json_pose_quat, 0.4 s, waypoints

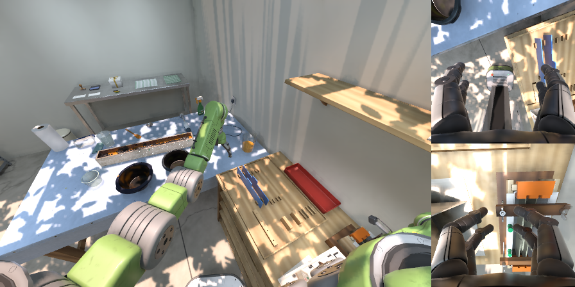R 198 -600 172, 1 0 -100, 35 -94 1, 45, tips 18 -34 147, 18 27 147, -18 27 147, -18 -27 147. L 635 -38 282, 0 0 -100, 0 -100 0, 126, tips 18 74 147, 18 -74 147, -18 -74 147, -18 74 147. Base. Camera 117 -8 842, 73 -4 -69, -6 -100 0
{"right": {"position": [0.198, -0.600, 0.172], "rotation": [0.002, 0.984, 0.177, 0.003], "gripper": 0.045, "thumb": [0.018, -0.034, 0.147], "index": [0.018, 0.027, 0.147], "middle": [-0.018, 0.027, 0.147], "ring": [-0.018, -0.027, 0.147]}, "left": {"position": [0.635, -0.038, 0.282], "rotation": [0.001, -1.000, 0.000, 0.001], "gripper": 0.126, "thumb": [0.018, 0.074, 0.147], "index": [0.018, -0.074, 0.147], "middle": [-0.018, -0.074, 0.147], "ring": [-0.018, 0.074, 0.147]}, "base": [0.000, 0.000, 0.000]}

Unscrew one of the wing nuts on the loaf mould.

{"right": {"position": [0.197, -0.600, 0.172], "rotation": [0.001, 0.984, 0.177, 0.003], "gripper": 0.033, "thumb": [0.018, -0.026, 0.146], "index": [0.018, 0.024, 0.147], "middle": [-0.018, 0.024, 0.147], "ring": [-0.018, -0.024, 0.147]}, "left": {"rotation": [0.000, -1.000, 0.000, 0.000]}}
